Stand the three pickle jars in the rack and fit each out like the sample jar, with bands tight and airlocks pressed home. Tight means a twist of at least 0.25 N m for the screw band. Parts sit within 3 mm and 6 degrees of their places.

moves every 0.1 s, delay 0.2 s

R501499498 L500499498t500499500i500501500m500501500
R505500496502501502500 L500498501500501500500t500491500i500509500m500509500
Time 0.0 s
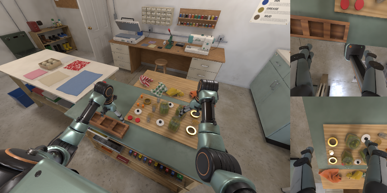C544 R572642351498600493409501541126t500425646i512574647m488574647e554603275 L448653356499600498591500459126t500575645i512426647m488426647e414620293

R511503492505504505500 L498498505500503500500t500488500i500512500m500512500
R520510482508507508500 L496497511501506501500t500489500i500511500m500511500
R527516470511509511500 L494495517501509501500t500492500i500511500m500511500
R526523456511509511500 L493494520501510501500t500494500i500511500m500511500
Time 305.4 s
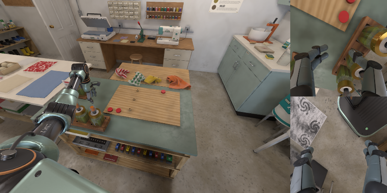C544 R568738199492597478454516587126t500425646i512574647m488574647e547620164 L407650397498600499513499401052t500535645i512465646m488466646e417595321

L543517499501498500500
L531509499
L517504499
hold
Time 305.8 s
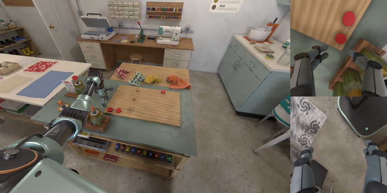C544 R568738199492597478454516587126t500425646i512574647m488574647e547620164 L425659397498600500515500401052t500535645i512465646m488466646e426601320

L500498499500500500500
hold
L500504498
L500517497
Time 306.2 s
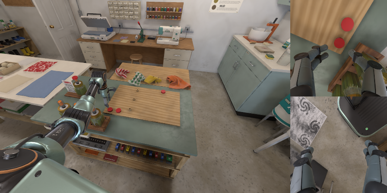C544 R568738199492597478454516587126t500425646i512574647m488574647e547620164 L426659397498600500515500401052t500535645i512465646m488466646e427601320

L500528497
L500532497500501500500
L501529498
L501522498
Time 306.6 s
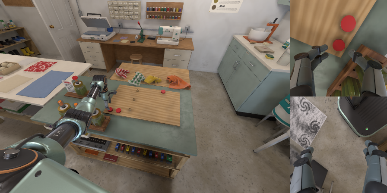C544 R568738199492597478454516587126t500425646i512574647m488574647e547620165 L426669396498600499515500401052t500535645i512465646m488466646e429602320

L500513498
L500505498
hold
hold
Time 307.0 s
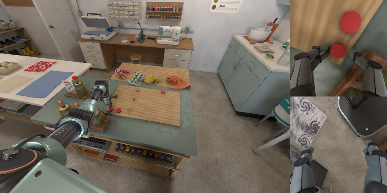C544 R568738199492597478454516587126t500425646i512574647m488574647e547620164 L426676396498600499514500401052t500535645i512465646m488466646e431602320

Lt500498500i500502500m500502500
Lt500489500i500510500m500510500
Lt500488500i500512500m500511500
Lt500496500i500507500m500507500
Lt500498499i500502500m500501500
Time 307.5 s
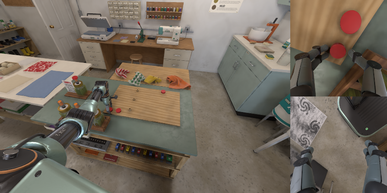C544 R568738199492597478454516587126t500425646i512574647m488574647e547620164 L426676396498600500514500401040t500529645i512471646m488471646e431602320

L500499499t500492497i500505498m500503499
Lt500486496i500508498m500507498
Lt500488496i500509498
Lt500488497i500511498m500509498
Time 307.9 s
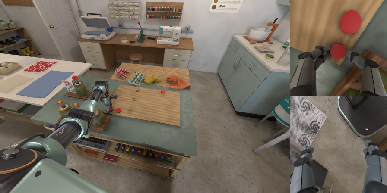C544 R568738199492597478454516587126t500425646i512574647m488574647e547620164 L426676396498600500514500401035t500526645i512473646m488474646e431602320

Li500511497
hold
L500497499
L498483498
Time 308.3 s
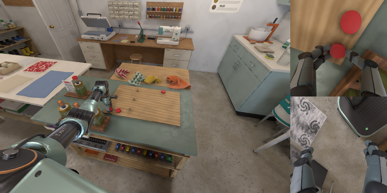C544 R568738199492597478454516587126t500425646i512574647m488574647e547620164 L426676396498600500514500401034t500525645i512473646m488475646e431602320

L495466498
L480455498
L462451498500501500500
L452450498499502500500
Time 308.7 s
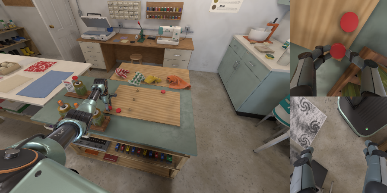C544 R568738199492597478454516587126t500425646i512574647m488574647e547620164 L425667396498600500514500401034t500525645i512473646m488475646e425603319

L452452497499502500500
L453452499500502500500
L453452500
L451454498500501500500
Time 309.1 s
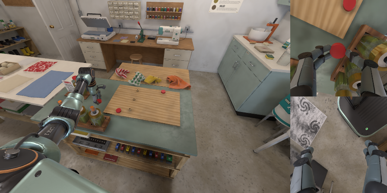C544 R568738199492597478454516587126t500425646i512574647m488574647e547620164 L405647396498600500512500401034t500525645i512473646m488475646e413594320

L449459493500502500500
L445468485
L442479476500502501500
L443491470
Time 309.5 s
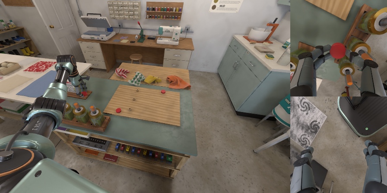C544 R568738199492597478454516587126t500425646i512574647m488574647e547620164 L387631396498600500510500400034t500525645i512473646m488475646e407585321

L442496468500502500500
L449499470
L461500475500501500500
L477500484
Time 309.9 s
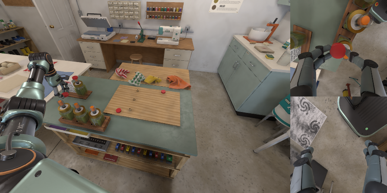C544 R568738199492597478454516587126t500425646i512574647m488574647e547620165 L359626384498600500507500400034t500525645i512473646m488475646e391577312

hold
L501498498
L502499499
L501499499
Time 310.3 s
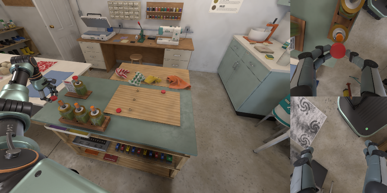C544 R568738200492597478454516587126t500425646i512574647m488574647e548620165 L350626379498600500506500400034t500525645i512473646m488475646e388576310

L510499499
L520499499
L520503499
L513507499
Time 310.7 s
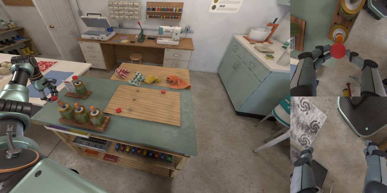C544 R568738199492597478454516587126t500425646i512574647m488574647e548620165 L353626379498600500506500400034t500525645i512473646m488475646e386578307

L506506499
hold
hold
hold
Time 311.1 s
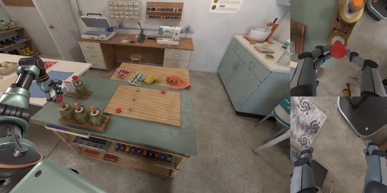C544 R568738199492597478454516587126t500425646i512574647m488574647e547620165 L357629379498600500506500400034t500525645i512473646m488475646e386579306

hold
L501499498
L501500499
L500502499
L500503499
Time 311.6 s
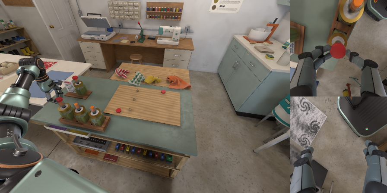C544 R568738199492597478454516587126t500425646i512574647m488574647e547620165 L357629379498600500506500400034t500525645i512473646m488475646e386579306

L501503498
L501503498
L501503499
L501502499
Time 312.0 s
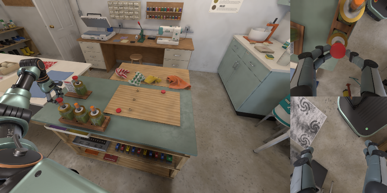C544 R568738199492597478454516587126t500425646i512574647m488574647e547620165 L357631379498600500506500400034t500525645i512473646m488475646e386580306

L501501499
L501500499
L501500499
hold
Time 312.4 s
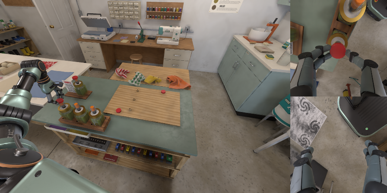C544 R568738199492597478454516587126t500425646i512574647m488574647e547620165 L357632379498600500506500400034t500525645i512473646m488475646e386580306

hold
Lt500490497i500509498m500507498
Lt500496499i500504499m500503499
Lt500501500i500499500m500499500
Lt500502500i500498500m500498500
Lt500503500i500497500m500497500
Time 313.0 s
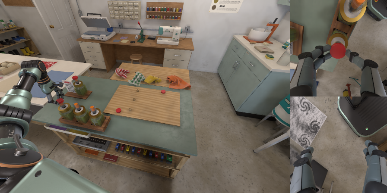C544 R568738199492597478454516587126t500425646i512574647m488574647e547620165 L357632379498600500506500400034t500526645i512473646m488475646e386580306

Lt500504500i500496500m500496500
Lt500507500i500494500m500494500
Li500496500
Lm500496500
hold
